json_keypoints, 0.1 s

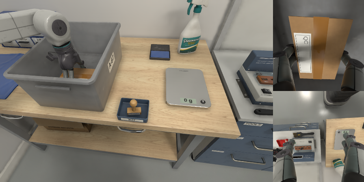R 488 -361 297, 0 0 -100, 0 100 0, 126, tips 0 -75 146, 12 74 147, -12 74 147. L 614 332 40, 0 0 -100, 100 0 0, 94, tips 0 57 147, 12 -54 147, -12 -54 147. Camera 224 12 453, 64 11 -76, 13 -99 -4
{"right": {"points": [488.6, -361.2, 417.0, 488.4, -434.4, 297.1, 488.4, -288.3, 296.9], "thumb": [0.0, -74.9, 145.6], "index": [11.5, 73.6, 146.7], "middle": [-11.5, 73.6, 146.7]}, "left": {"points": [614.1, 331.7, 160.5, 671.0, 332.0, 40.3, 556.7, 332.5, 40.6], "thumb": [0.0, 57.0, 146.9], "index": [11.5, -54.4, 147.1], "middle": [-11.5, -54.3, 147.1]}}

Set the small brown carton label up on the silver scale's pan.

{"left": {"points": [614.1, 331.6, 160.2, 662.8, 332.0, 40.0, 564.6, 332.5, 40.3], "thumb": [0.0, 31.5, 145.9], "index": [11.5, -32.5, 146.1], "middle": [-11.5, -32.5, 146.1]}}
